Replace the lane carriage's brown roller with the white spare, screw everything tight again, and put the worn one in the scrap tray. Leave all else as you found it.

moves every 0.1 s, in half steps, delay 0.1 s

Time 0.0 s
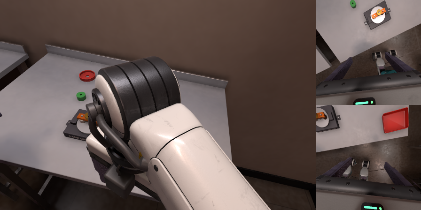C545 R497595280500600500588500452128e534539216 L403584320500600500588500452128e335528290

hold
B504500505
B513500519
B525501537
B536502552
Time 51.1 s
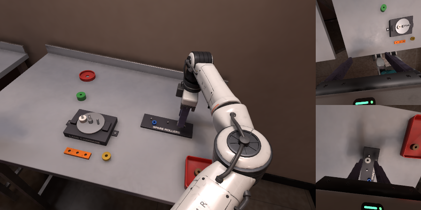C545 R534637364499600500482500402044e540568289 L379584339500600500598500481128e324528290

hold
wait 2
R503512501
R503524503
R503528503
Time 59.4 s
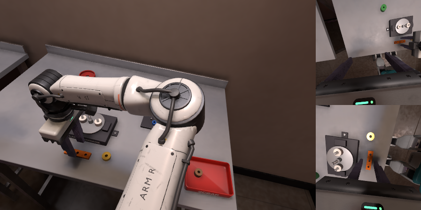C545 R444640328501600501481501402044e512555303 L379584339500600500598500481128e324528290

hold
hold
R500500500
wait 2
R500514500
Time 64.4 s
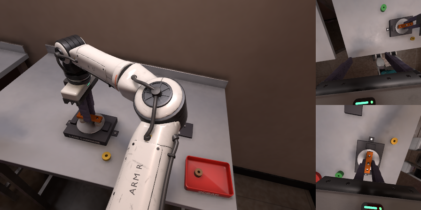C545 R449631355500600500482500402021e506558306 L379584339500600500598500481128e324528290

R500508500
hold
hold
R500502500500500500523
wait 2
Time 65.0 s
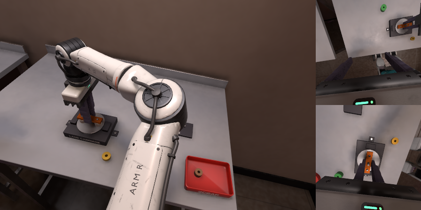C545 R449633355500600500482500402021e506559306 L379584339500600500598500481128e324528290

hold
hold
hold
R500486500
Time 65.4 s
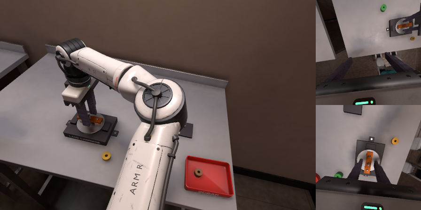C545 R449633355500600500482500402044e506559306 L379584339500600500598500481128e324528290

R500462500
R501448497500496500500
R505450491500490500500
R517470474498480501500
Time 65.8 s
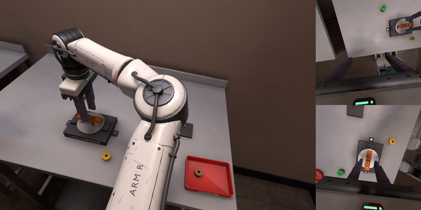C545 R449625354500600501485501401044e506556305 L379584339500600500598500481128e324528290

R534500450498470501500
R546526434499464498500
R550540426499462498500
R551548423500462500500
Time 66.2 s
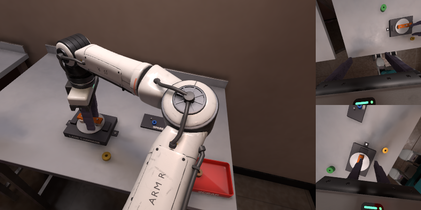C545 R457626343500600501508501400044e517554301 L379584339500600500598500481128e324528290

R552550425498462501500e572516464
R543546435497462499500
R531536453497462499500
R519528473497466499500
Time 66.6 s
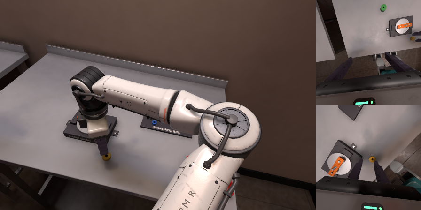C545 R467636328500600501537501407044e532558293 L379584339500600500598500481128e324528290

R508520488498474501500
R503512497498484501500
R500504500
hold
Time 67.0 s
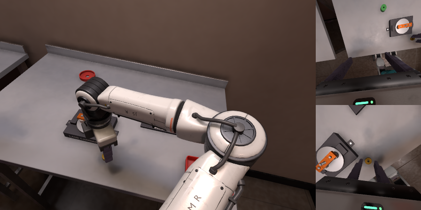C545 R469640325500600500552500415044e535561292 L379584339500600500598500481128e324528290

hold
R500500500
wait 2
R500516500502488499500
R500530500502476499500
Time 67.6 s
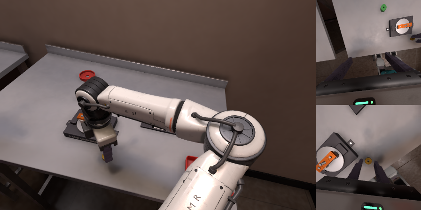C545 R469640326500600500553500415044e535561292 L379584339500600500598500481128e324528290

R500528500500472500500
R499518498500474500500
R500510500500484500500
hold
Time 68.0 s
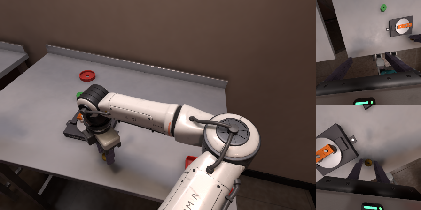C545 R469645325500600500568500427044e535564293 L379584339500600500598500481128e324528290

R500500500
R500498500500500500476
hold
R500500500
hold
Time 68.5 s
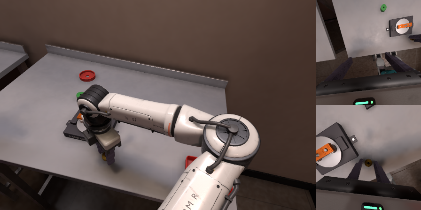C545 R469646325500600500569500428044e535565293 L379584339500600500598500481128e324528290

hold
hold
hold
hold
R499476503500488500500
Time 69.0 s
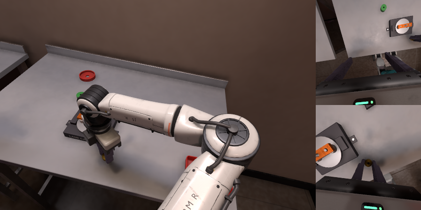C545 R469646325500600500569500427029e535565293 L379584339500600500598500481128e324528290

R495450509500476500500
R480434530500468500500e474468511
R465432551500462500500
R452438569500460500500
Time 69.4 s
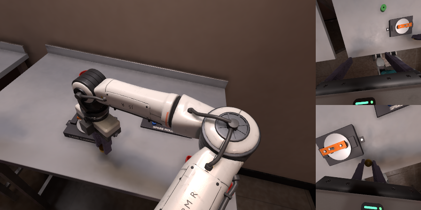C545 R466635330500600500581500442029e533561294 L380584339500600500598500481128e324528290

R449450577502462499500
R447456578502462499500
R447462576502462499500
R457478563502462499500
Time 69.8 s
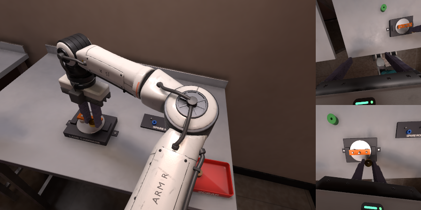C545 R455623346500600499595500468029e518558302 L379584339500600500598500481128e324528290

R471494546502462499500
R485504526503470501500
R494510511503478501500
R499508503
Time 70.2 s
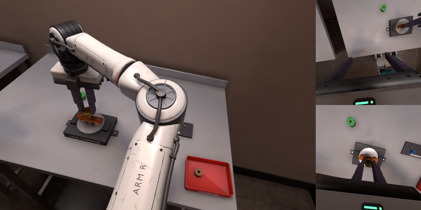C545 R449622354500600499600500491029e506559306 L379584339500600500598500481128e324528290

R500506500
R502504499500500500500
hold
hold
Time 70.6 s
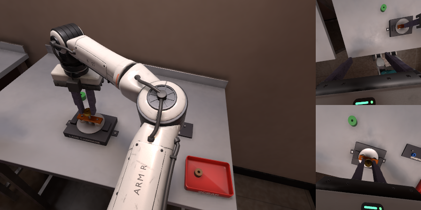C545 R449624355500600500600500496029e506560306 L379584339500600500598500481128e324528290

hold
R500502500
R501506502
R501510502
R500510500
R499510498
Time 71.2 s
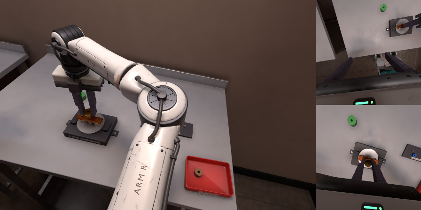C545 R449625355500600500600500496029e506561306 L379584339500600500598500481128e324528290

R502510499
R502510499
R500510500
R500508500
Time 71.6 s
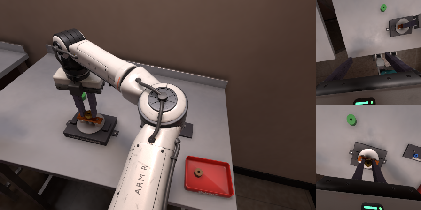C545 R449627355500600500600500496029e507562306 L379584339500600500598500481128e324528290

hold
hold
R500502500499482498500
R500502500499476498500
